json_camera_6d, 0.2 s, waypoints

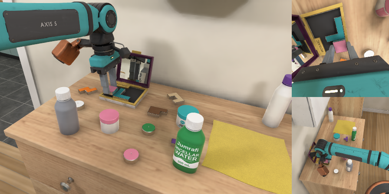R -123 -34 714, 5 86 50, -37 48 -80, 39. Camera 404, 5 -84 -54
{"arm": {"position": [-0.123, -0.034, 0.714], "rotation": [0.929, 0.139, -0.342, -0.365, 0.483, -0.796], "gripper": 0.039}}

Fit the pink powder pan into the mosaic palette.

{"arm": {"position": [-0.123, -0.027, 0.718], "rotation": [0.929, 0.138, -0.343, -0.365, 0.483, -0.796], "gripper": 0.033}}
